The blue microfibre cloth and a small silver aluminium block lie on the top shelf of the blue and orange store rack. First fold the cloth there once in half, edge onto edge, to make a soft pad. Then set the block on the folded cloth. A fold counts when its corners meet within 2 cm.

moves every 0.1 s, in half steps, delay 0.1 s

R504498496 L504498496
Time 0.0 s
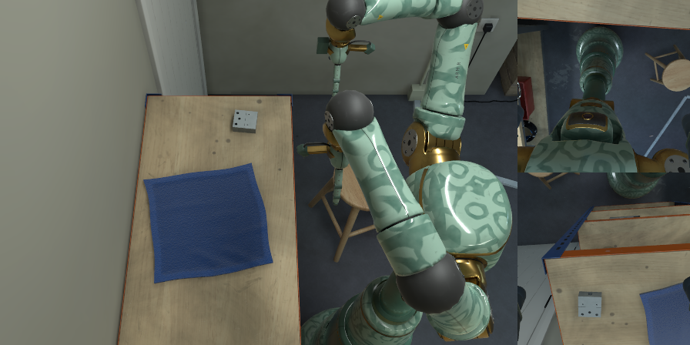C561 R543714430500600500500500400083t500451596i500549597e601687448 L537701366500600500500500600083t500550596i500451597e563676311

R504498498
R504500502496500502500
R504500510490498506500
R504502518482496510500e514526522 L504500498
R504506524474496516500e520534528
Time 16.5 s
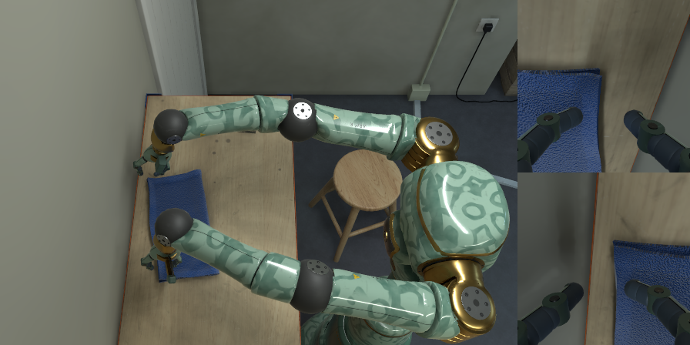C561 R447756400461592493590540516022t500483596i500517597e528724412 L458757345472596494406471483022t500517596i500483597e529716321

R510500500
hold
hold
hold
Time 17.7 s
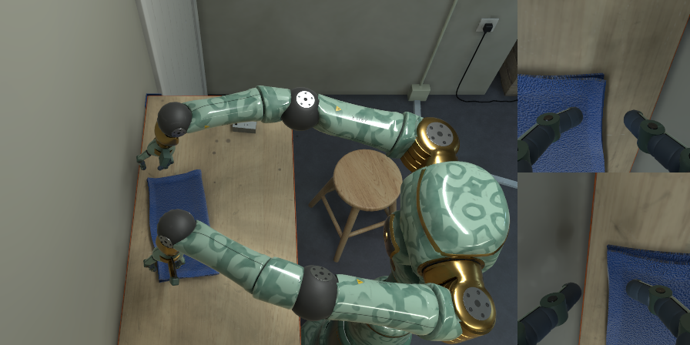C561 R451756403462592493589538525035t500476597i500522597e530723421 L461755344474596495405474482022t500517596i500483597e530714318

R572494554516454494500 L554478490502500490500
R578494558518450492500 L558476488502500488500
R576496558518450492500 L556476486502500488500
R574496556518450492500 L554476484502502488500
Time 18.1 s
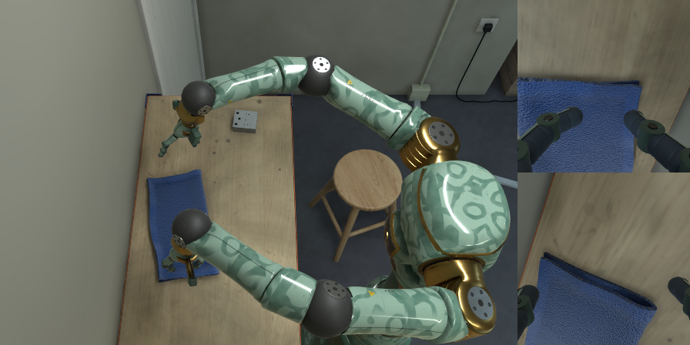C561 R466755416469595492576529558073t500457596i500542597e539722440 L472751343482598496403481482022t500517596i500483597e533707309

R572494556518448492500e544494552 L552478486504502488500
R572494556520448492500 L554478486504500488500
R574496558520450494500 L554476486502500488500
R574496558518450494500 L554476486502500488500
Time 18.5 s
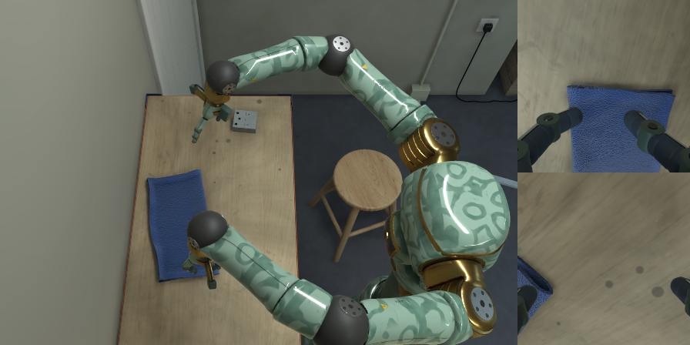C561 R481754429476597496550516585074t500457596i500542597e551721452 L483746340491600498402490483022t500517596i500483597e537702302

R572494556518452492500 L554476486502500488500
R562496548516456492500 L546480488502500490500e516484482
R552496538514464494500 L538484488502500492500e514486488
R538496526510474496500 L528488490502500494500
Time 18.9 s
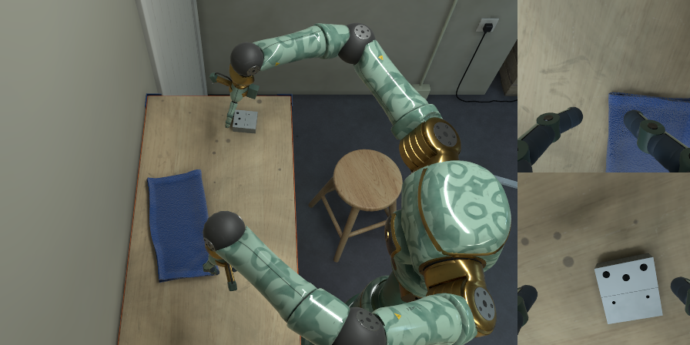C561 R494754440482598501520503598074t500457596i500542597e561723460 L492742338498600500402498482022t500517596i500483597e542698297

R526496516506482498500 L520492492
R514498508 L512494496500500498500
hold
R504498496500500500500
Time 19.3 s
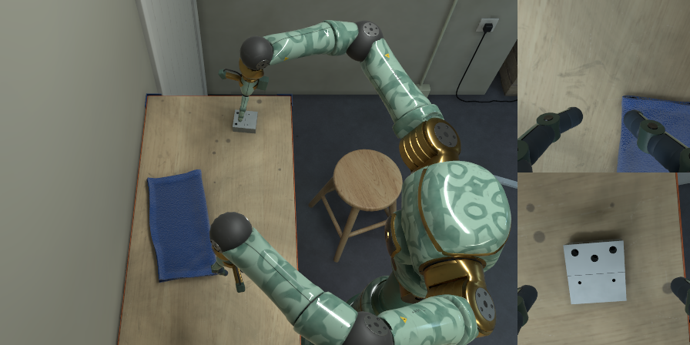C561 R497754443483598502512500599074t500457596i500542597e564724462 L494741338500600500402500482022t500517596i500483597e543698296

hold
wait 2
R502498498 L502498496
R498498498 L500500496
R496498496
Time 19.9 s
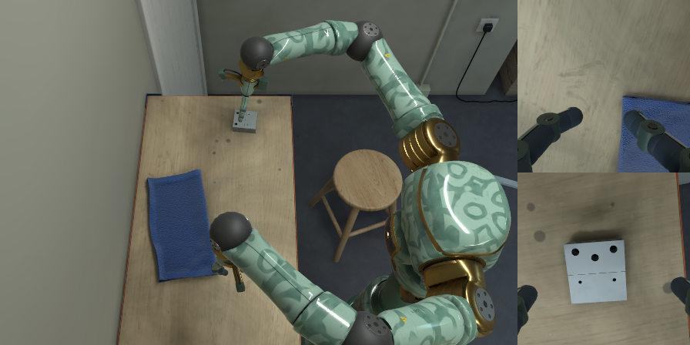C561 R497754443483599502512500599074t500457596i500542597e563724461 L494741338500600500402500482022t500517596i500483597e542698296

hold
L504498496
hold
hold
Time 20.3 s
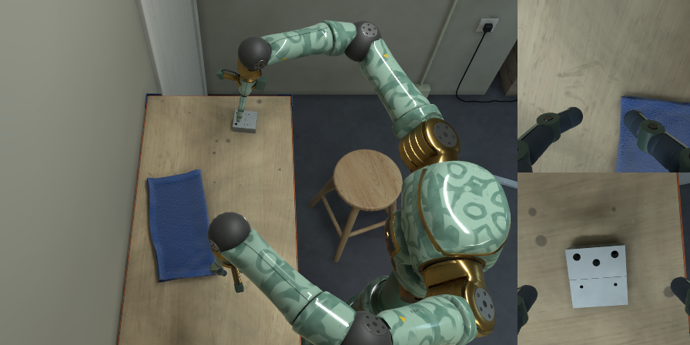C561 R496754442483599502512500599074t500457596i500542597e563724461 L494741338500600500402500482022t500517596i500483597e542698296

R512512492
R520532486502498500500
R520550486
R512560490
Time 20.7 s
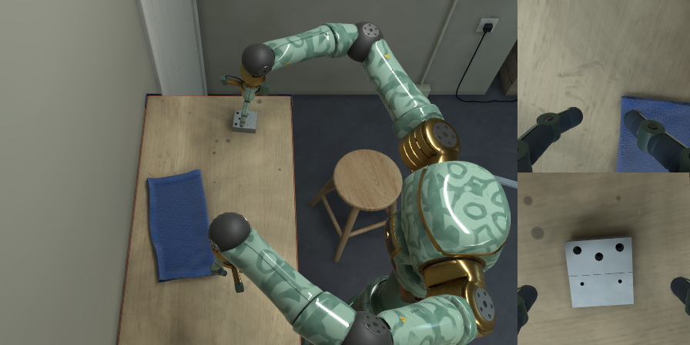C561 R499760441483599502512500599074t500457596i500542597e565726463 L494741338500600500402500482022t500517596i500483597e542698296

R504550494
R500534496
R500516498
hold
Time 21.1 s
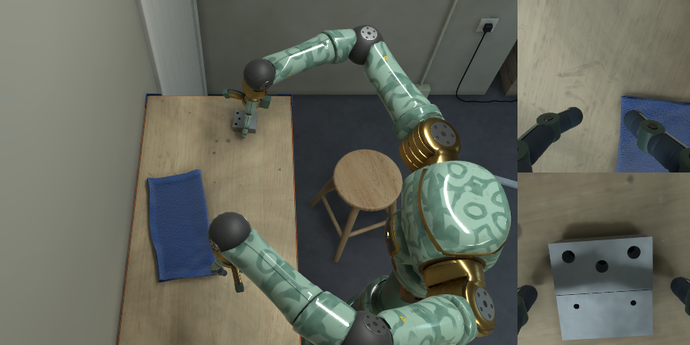C561 R498768440483599502512500599074t500457596i500542597e565729463 L494741338500600500402500482022t500517596i500483597e542698296

hold
Rt500503500i500497500
R504498496t500513500i500488500
Ri500488500
Ri500488500
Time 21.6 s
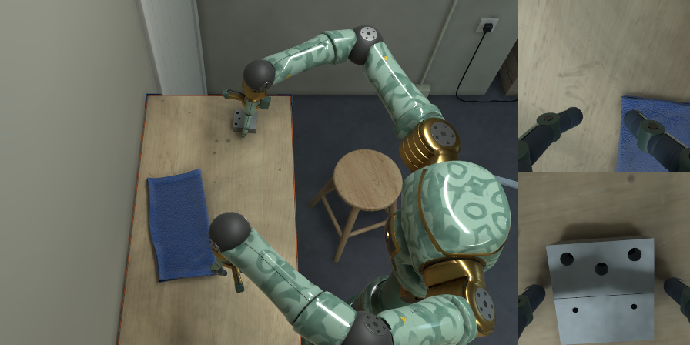C561 R498768440483599502512500599055t500467597i500533597e565729463 L494741338500600500402500482022t500517596i500483597e542698296

Rt500504500i500490500
Rt500503500i500495500
Rt500500501i500495499
Rt500514498i500472491
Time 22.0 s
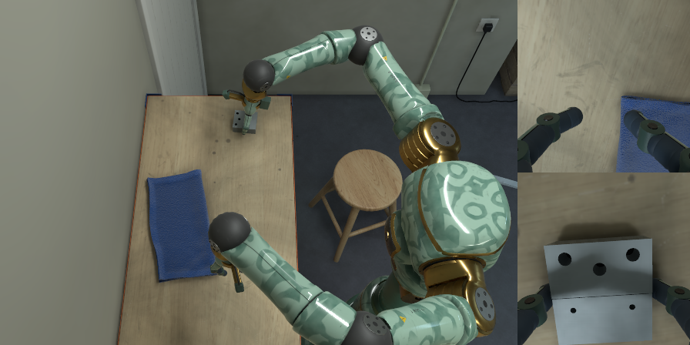C561 R498768440483599502512500599048t500469597i500528597e565729463 L494741338500600500402500482022t500517596i500483597e542698296

Rt500530491i500456476
Rt500538484i500454467
R504496498i500456469
R502478496t500541479i500454464
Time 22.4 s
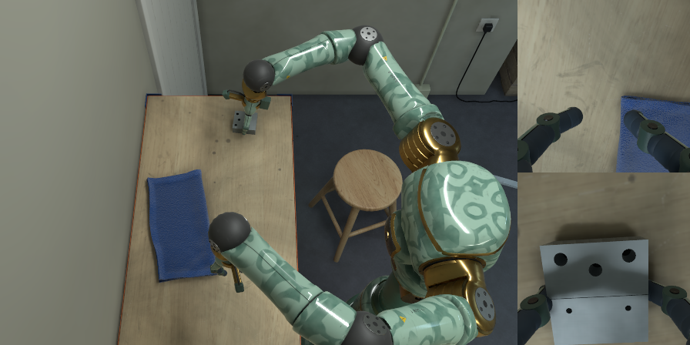C561 R498768440483599502512500599043t500470597i500524596e565729463 L494741338500600500402500482022t500517596i500483597e542698296

R500456490
R488442468500498502500
R476438442e452466468
R462456420e440462456
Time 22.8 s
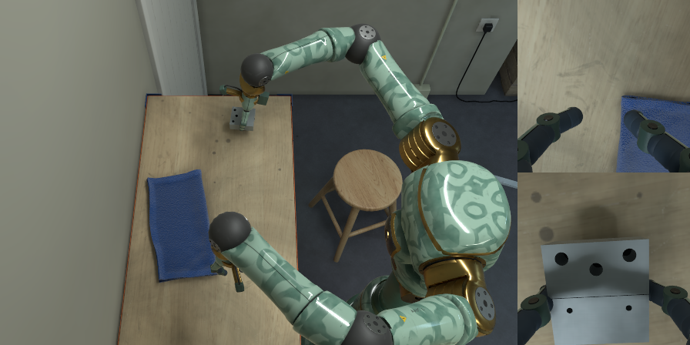C561 R495758434482598502511500599043t500470597i500524596e560724460 L494741338500600500402500482022t500517596i500483597e542698296

R454480406
R452494400
R452498400
R454500402
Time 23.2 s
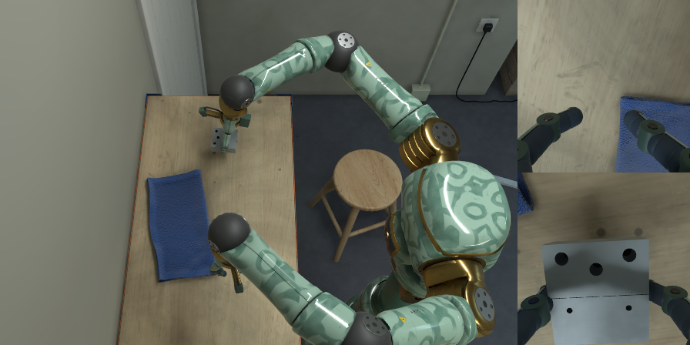C561 R485756414483598502511500599043t500470597i500524596e546720447 L494741338500600500402500482022t500517596i500483597e542698296

R454498400
R454498400
R452498400
R452500402
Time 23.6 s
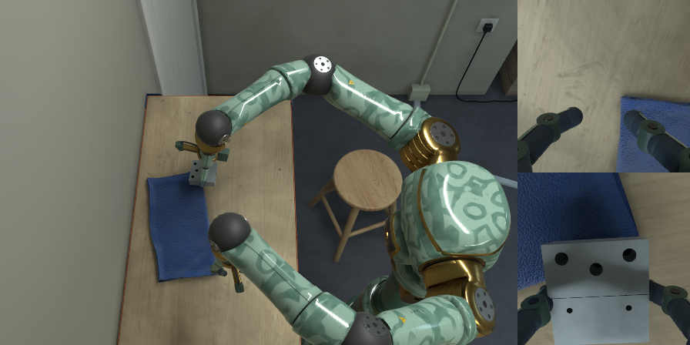C561 R474756393483598502511500599043t500470597i500524596e534719429 L494741337500600500402500482022t500517596i500483597e543698296

R454500404
R462512418
R472526438
R486534466
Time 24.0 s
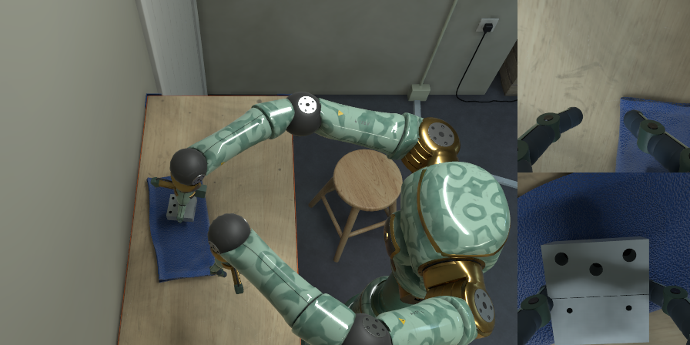C561 R465759375483598502511500599043t500470597i500524596e528722407 L494741337500600500402500482022t500517596i500483597e543698296

R498534490
R506528502
R506520504
R506510504
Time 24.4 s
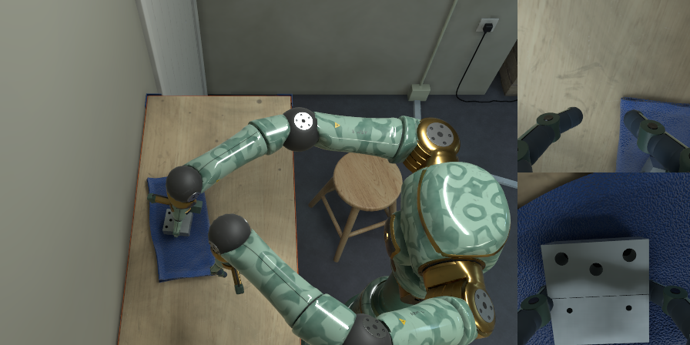C561 R464766374482598502511500599043t500470597i500524596e527725405 L494741337500600500402500482022t500517596i500483597e543698296

R506502502
hold
hold
hold
hold
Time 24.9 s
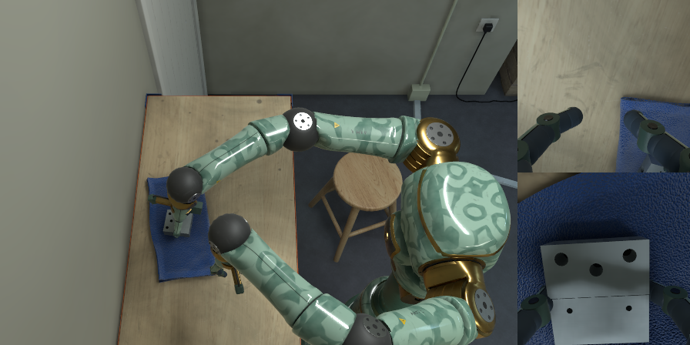C561 R464766374482598502511500599043t500470597i500524596e527726405 L494741337500600500402500482022t500517596i500483597e543698296

hold
R508500506
hold
hold
hold
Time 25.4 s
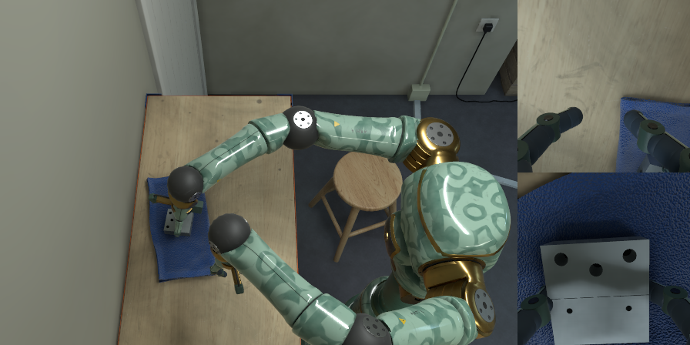C561 R464766374482598502511500599043t500470597i500524596e527726406 L494741337500600500402500482022t500517596i500483597e543698296

Rt500525493i500467487
Rt500503500i500496500
Rt500498500i500501500
Rt500496501i500503500
Rt500491500i500510500
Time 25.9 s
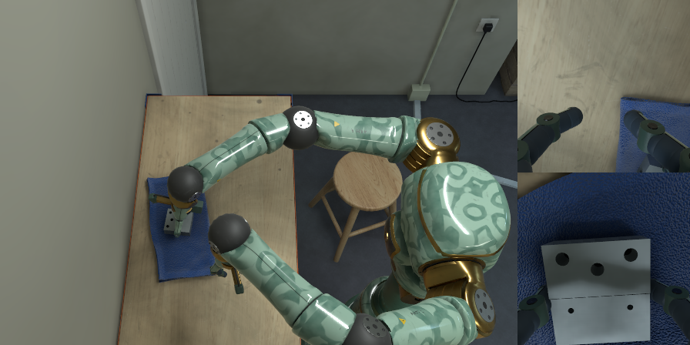C561 R464766374482598502511500599048t500468596i500527597e527726406 L494741337500600500402500482022t500517596i500483597e543698296

Rt500491500i500512500
Rt500497500i500508500
Rt500501500i500503500
hold
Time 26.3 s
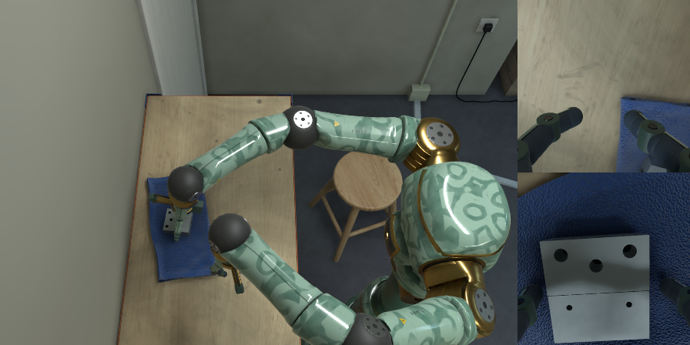C561 R464766374482598502511500599064t500462597i500537597e527726406 L494741337500600500402500482022t500517596i500483597e543698296

hold
R508490502
R510470500
R518448502
R530432504
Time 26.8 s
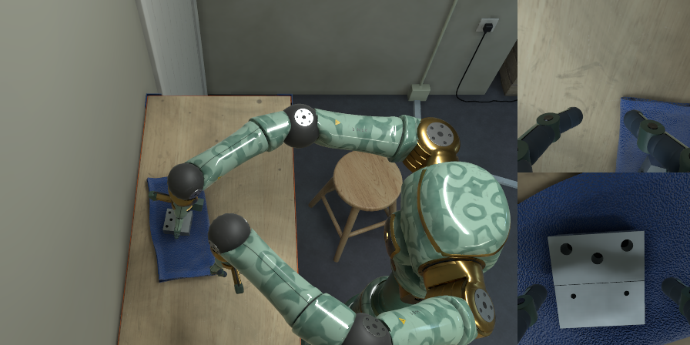C561 R465761374482598502511500599064t500462597i500537597e527723407 L494741337500600500402500482022t500517596i500483597e543698296

R546426508
R562432510e520454544
R566442514
R560454514
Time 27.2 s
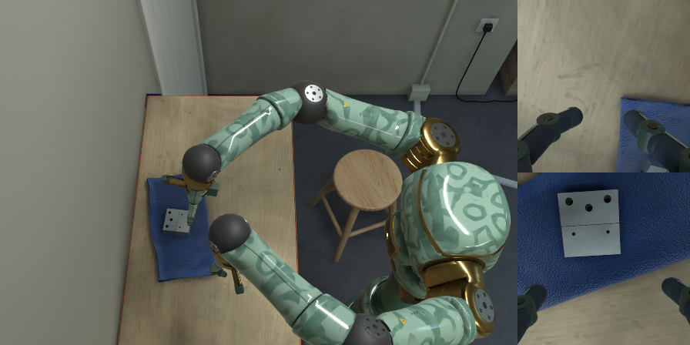C561 R476747376482598502511500599064t500462597i500537597e532713417 L494741337500600500402500482022t500517596i500483597e543698296

R548464510
R534474506
R522484504
R512492502
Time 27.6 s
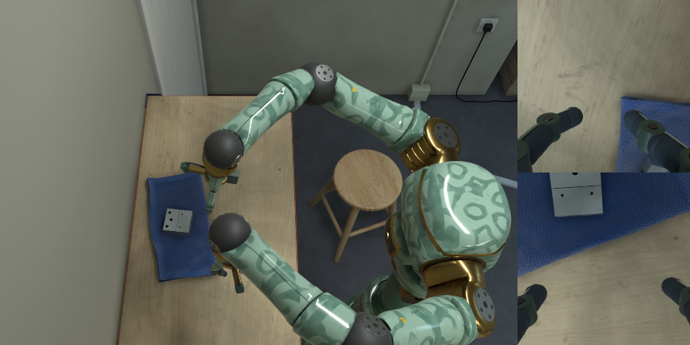C561 R483741378482598502511500599064t500462597i500537597e535710422 L494741337500600500402500482022t500517596i500483597e542698296

hold
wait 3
R504498498
R502498498
hold
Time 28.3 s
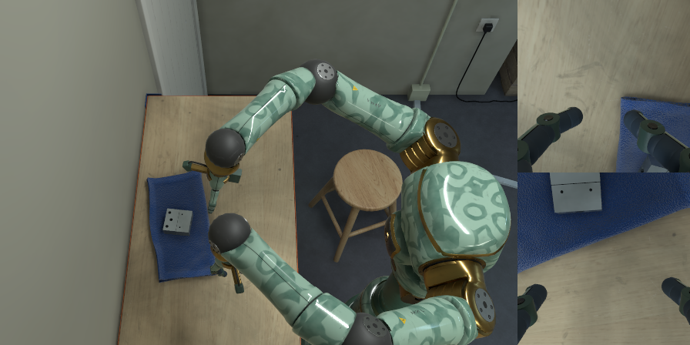C561 R483741378482598502511500599064t500462597i500537597e535709422 L494741337500600500402500482022t500517596i500483597e543698296

R504500500
hold
hold
hold
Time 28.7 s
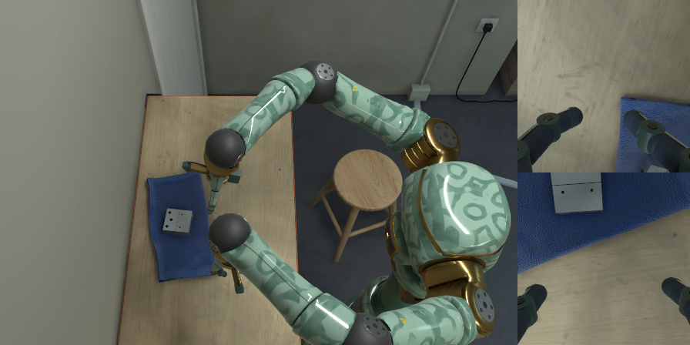C561 R483741378482598502511500599064t500462597i500537597e535710422 L494741337500600500402500482022t500517596i500483597e543698296

hold
hold
hold
hold
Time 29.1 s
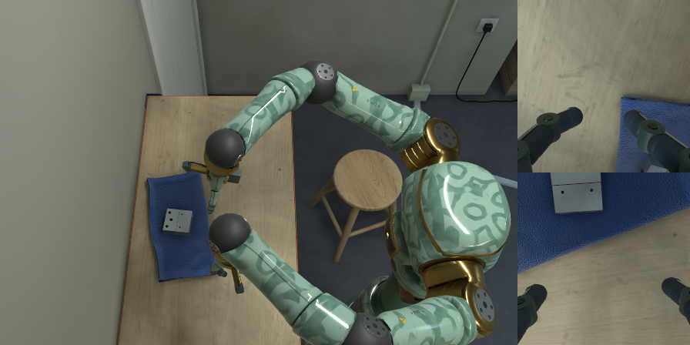C561 R483741378482598502511500599064t500462597i500537597e535710422 L494741337500600500402500482022t500517596i500483597e543698296

done
